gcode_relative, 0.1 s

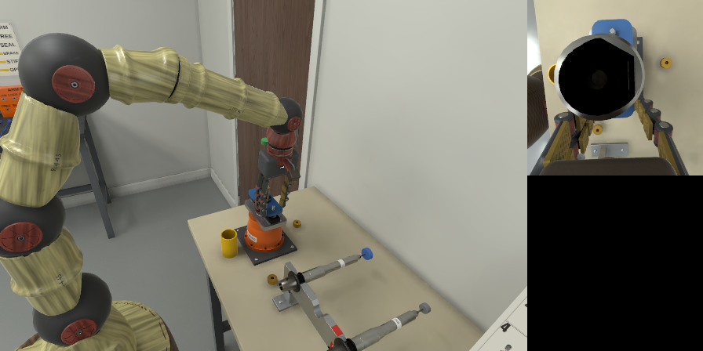R 537 67 1000, 2 15 -99, 99 -12 0, 55. Camera 130 -501 1506, 47 72 -51, 84 -54 2

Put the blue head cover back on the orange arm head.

G91 G1 X0.0 Y-0.2 Z-0.4 A0.0 B0.0 C0.0 S70.3
